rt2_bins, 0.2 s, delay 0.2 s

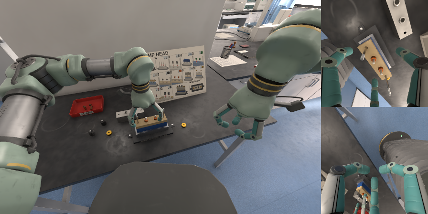R 328 -208 1031, 0 0 -100, -76 65 0, 24, tips 0 -20 132, 18 10 133, -17 10 132. L 438 89 940, 0 0 -100, 94 33 0, 111, tips 0 63 146, 55 -32 147, -56 -32 146. Base. Head 3 45. Camera 107 3 1334, 70 4 -71, 5 -100 0

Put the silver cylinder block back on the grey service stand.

0 128 128 128 128 128 128 211 128 128 128 128 128 128 128 128 128 154 158 113 128 128 128 55 128 128 128 128 128 128 128 128 128 128 128 128 128 128
